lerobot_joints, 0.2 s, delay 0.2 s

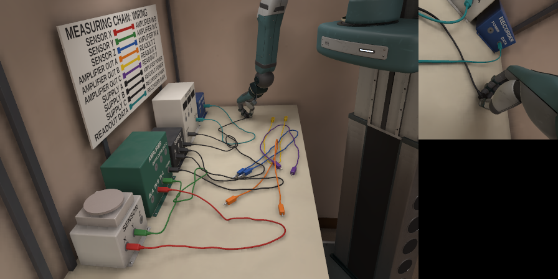R joints 84 83 87 -33 -27, 120 -568 17, -26 -18 -95, 47 -88 4, 8, tips 16 36 124, 23 59 125, 7 58 125. Torso joints 849. Base. Camera 711 651 567, -28 -86 -44, -93 35 -9
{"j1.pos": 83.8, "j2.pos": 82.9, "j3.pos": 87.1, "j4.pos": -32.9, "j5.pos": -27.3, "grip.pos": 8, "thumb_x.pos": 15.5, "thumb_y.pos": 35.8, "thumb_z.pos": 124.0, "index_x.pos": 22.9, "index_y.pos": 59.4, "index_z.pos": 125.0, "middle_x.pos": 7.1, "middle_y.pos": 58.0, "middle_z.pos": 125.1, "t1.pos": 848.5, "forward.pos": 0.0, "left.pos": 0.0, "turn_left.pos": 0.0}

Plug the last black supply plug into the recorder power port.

{"j1.pos": 83.5, "j2.pos": 79.4, "j3.pos": 90.2, "j4.pos": -32.0, "j5.pos": -29.7, "grip.pos": 0, "thumb_x.pos": 17.5, "thumb_y.pos": 55.1, "thumb_z.pos": 116.5, "index_x.pos": 21.9, "index_y.pos": 48.9, "index_z.pos": 121.6, "middle_x.pos": 5.3, "middle_y.pos": 47.5, "middle_z.pos": 120.0, "t1.pos": 848.5, "forward.pos": 0.0, "left.pos": 0.0, "turn_left.pos": 0.0}
